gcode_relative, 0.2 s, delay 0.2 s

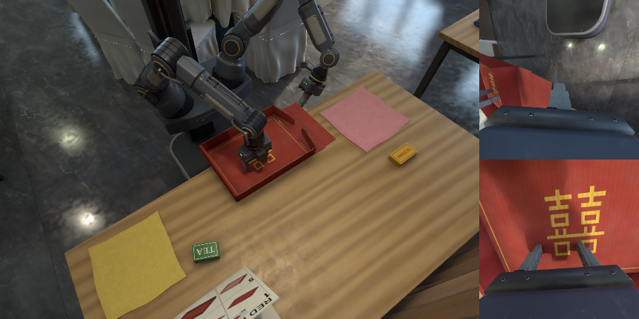R 546 -43 795, 0 0 -100, 3 100 0, 70. L 410 286 772, -1 -56 -83, 2 83 -56, 0. Base. Camera 1035 -358 1706, -49 25 -83, 56 83 -8

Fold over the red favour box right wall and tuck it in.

T1 G91 G1 X0.0 Y0.0 Z0.0 A0.0 B0.0 C0.0 S69.7
T2 G91 G1 X-0.2 Y-0.4 Z5.3 A0.0 B0.0 C0.0 S4.4
